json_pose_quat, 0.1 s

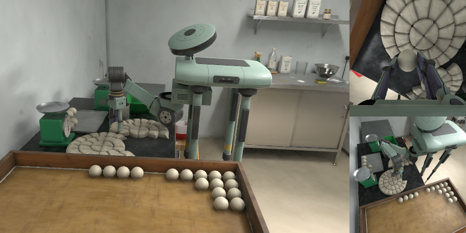R 474 216 147, 0 1 -100, 63 -78 -1, 44. Base. Camera 216 1521 717, -1 -93 -36, -100 -1 6
{"arm": {"position": [0.474, 0.216, 0.147], "rotation": [0.004, -0.943, -0.333, 0.001], "gripper": 0.044}, "base": [0.000, 0.000, 0.000]}

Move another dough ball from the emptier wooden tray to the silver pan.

{"arm": {"position": [0.517, 0.165, 0.147], "rotation": [0.000, -0.977, -0.212, -0.001]}}
